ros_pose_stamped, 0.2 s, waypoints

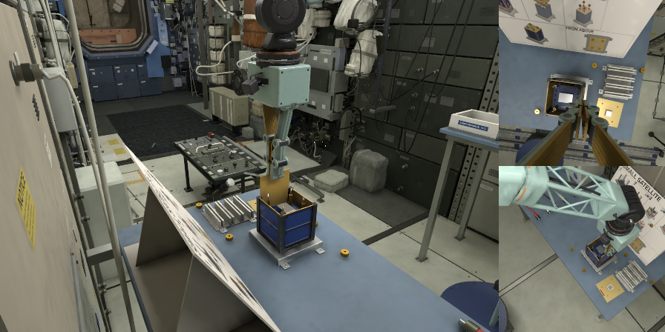R 865 -322 1001, 0 0 -100, 0 -100 0, 1. Camera 1262 250 1327, -45 -79 -42, -87 50 -1
pose: {position: {x: 0.8653, y: -0.3223, z: 1.0005}, orientation: {x: -1.000, y: 0.000, z: -0.002, w: 0.001}}
gripper: {position: 0.0011}

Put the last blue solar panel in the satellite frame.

pose: {position: {x: 0.8655, y: -0.3224, z: 0.9738}, orientation: {x: -1.000, y: 0.000, z: -0.003, w: 0.000}}
gripper: {position: 0.0000}
